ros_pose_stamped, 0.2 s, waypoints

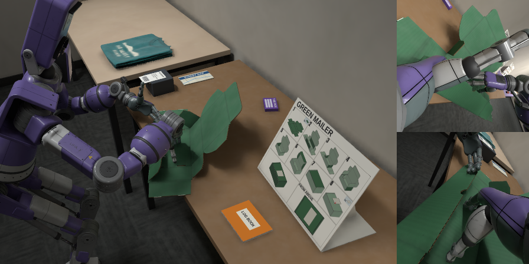R 521 -89 798, 4 -3 -100, 3 100 -3, 96, tips 15 -12 123, 21 104 125, 4 107 125, -13 107 122. L 434 70 867, 0 -100 -8, -94 -3 35, 79, tips 123 -11 37, 22 -106 124, 4 -105 126, -11 -102 123. Base. Camera 475 -1444 1818, 9 82 -57, 99 -15 -7
right_pose: {position: {x: 0.5209, y: -0.0890, z: 0.7981}, orientation: {x: 0.016, y: 1.000, z: -0.013, w: 0.021}}
right_gripper: {position: 0.0960}
right_thumb: {thumb_x: 0.0153, thumb_y: -0.0120, thumb_z: 0.1231}
right_index: {index_x: 0.0213, index_y: 0.1045, index_z: 0.1247}
right_middle: {middle_x: 0.0036, middle_y: 0.1073, middle_z: 0.1251}
right_ring: {ring_x: -0.0126, ring_y: 0.1068, ring_z: 0.1218}
left_pose: {position: {x: 0.4339, y: 0.0699, z: 0.8666}, orientation: {x: 0.604, y: -0.421, z: 0.385, w: 0.556}}
left_gripper: {position: 0.0788}
left_thumb: {thumb_x: 0.1233, thumb_y: -0.0113, thumb_z: 0.0372}
left_index: {index_x: 0.0215, index_y: -0.1055, index_z: 0.1239}
left_middle: {middle_x: 0.0040, middle_y: -0.1047, middle_z: 0.1257}
left_ring: {ring_x: -0.0112, ring_y: -0.1021, ring_z: 0.1229}
base: {forward: 0.0000, left: 0.0000, turn_left: 0.000}

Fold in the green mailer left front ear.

right_pose: {position: {x: 0.5192, y: -0.0913, z: 0.7919}, orientation: {x: 0.013, y: 0.999, z: -0.026, w: 0.016}}
right_thumb: {thumb_x: 0.0155, thumb_y: -0.0127, thumb_z: 0.1230}
right_index: {index_x: 0.0213, index_y: 0.1058, index_z: 0.1245}
right_middle: {middle_x: 0.0066, middle_y: 0.0983, middle_z: 0.1271}
right_ring: {ring_x: -0.0125, ring_y: 0.1073, ring_z: 0.1217}
left_pose: {position: {x: 0.4408, y: 0.0686, z: 0.8654}, orientation: {x: 0.620, y: -0.403, z: 0.356, w: 0.571}}
left_gripper: {position: 0.0796}
left_thumb: {thumb_x: 0.1233, thumb_y: -0.0108, thumb_z: 0.0378}
left_index: {index_x: 0.0216, index_y: -0.1055, index_z: 0.1240}
left_middle: {middle_x: 0.0039, middle_y: -0.1063, middle_z: 0.1254}
left_ring: {ring_x: -0.0130, ring_y: -0.1071, ring_z: 0.1218}
base: {forward: 0.0000, left: 0.0001, turn_left: 0.000}
